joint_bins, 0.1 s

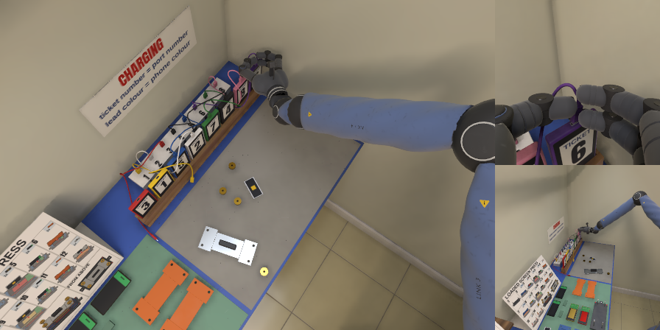R joints 14 121 -76 88 -9 -41 -104, 258 -1295 1011, 13 -95 -27, -99 -11 -9, 0, tips 0 -12 158, 15 8 160, -15 12 162. Torso joints 595. Base. Camera 427 -610 1880, -8 -35 -94, -98 19 1

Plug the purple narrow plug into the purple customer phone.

127 128 127 128 131 128 126 0 128 128 128 128 128 128 128 128 128 128 128 128 128
